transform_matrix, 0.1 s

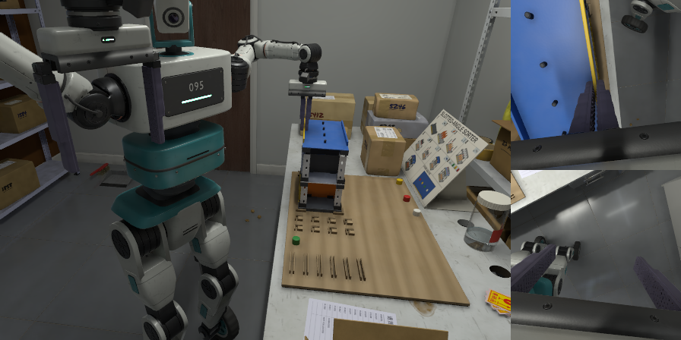R 371 -347 488, 0 0 -100, 0 -100 0, 128. L 187 470 271, -1 0 -100, -85 -53 1, 5. Base. Camera 833 -583 684, -58 69 -44, 77 64 1
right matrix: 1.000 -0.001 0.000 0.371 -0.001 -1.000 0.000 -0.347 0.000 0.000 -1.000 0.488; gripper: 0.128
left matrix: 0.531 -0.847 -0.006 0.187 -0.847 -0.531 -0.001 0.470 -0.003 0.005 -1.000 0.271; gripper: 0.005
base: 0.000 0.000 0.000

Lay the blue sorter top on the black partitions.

right matrix: 1.000 -0.001 0.000 0.371 -0.001 -1.000 0.000 -0.348 0.000 0.000 -1.000 0.488
left matrix: 0.531 -0.847 0.006 0.187 -0.847 -0.531 0.003 0.470 0.001 -0.007 -1.000 0.270; gripper: 0.000
